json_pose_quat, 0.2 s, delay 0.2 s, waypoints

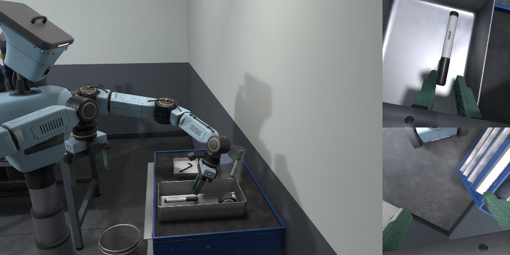R 356 11 239, 0 0 -100, 0 100 0, 110. L 487 372 54, -31 -30 -90, -69 73 -1, 27. Camera 1094 -413 681, -59 73 -35, 78 62 0
{"right": {"position": [0.356, 0.011, 0.239], "rotation": [0.000, 0.000, 1.000, 0.000], "gripper": 0.110}, "left": {"position": [0.487, 0.372, 0.054], "rotation": [0.201, 0.361, -0.907, 0.084], "gripper": 0.027}}

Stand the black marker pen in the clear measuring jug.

{"left": {"position": [0.491, 0.367, 0.022], "rotation": [0.201, 0.363, -0.906, 0.083], "gripper": 0.035}}
